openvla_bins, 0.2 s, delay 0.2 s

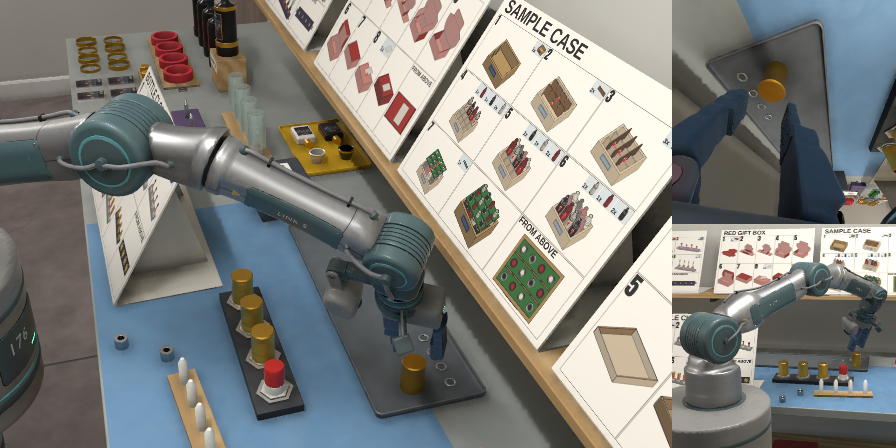R 100 175 1197, 9 57 82, -95 -19 23, 45. Base. Camera 881, 2 -84 -54

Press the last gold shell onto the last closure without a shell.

129 137 134 128 128 128 127 128 128 128
